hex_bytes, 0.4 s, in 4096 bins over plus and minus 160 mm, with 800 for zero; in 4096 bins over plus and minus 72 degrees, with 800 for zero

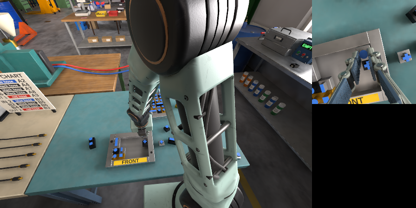R -68 614 361, -2 97 23, 99 -1 12, 17. Base. Camera 702, 0 72 69, 100 0 0

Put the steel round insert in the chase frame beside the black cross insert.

7C1815915800800800F0B800800800
